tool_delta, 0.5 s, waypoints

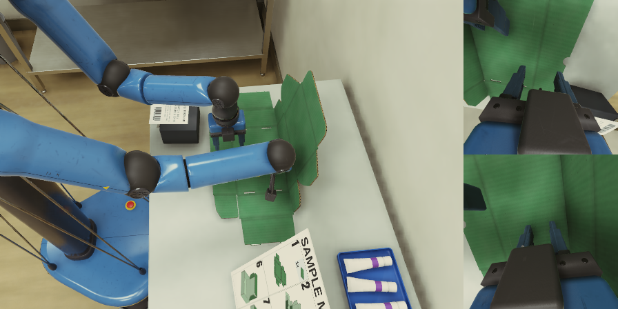R 106 928 515, -3 93 37, 100 0 8, 35. L -5 884 572, 6 100 1, -99 6 -10, 60. Base. Camera 1827, 0 86 52, 100 0 0

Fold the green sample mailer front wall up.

R495499513501500500501 L500513503505500501500
